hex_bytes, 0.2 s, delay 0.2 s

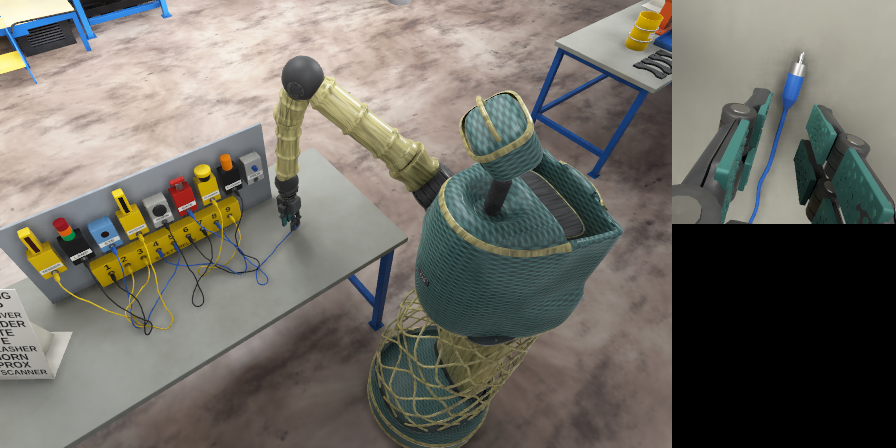R -170 1370 1166, 0 100 0, 83 0 -56, 30. Base. Camera 1433, 1 76 65, 100 -1 0

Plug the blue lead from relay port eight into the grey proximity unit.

80A8088FC8008017E5BA6800800800
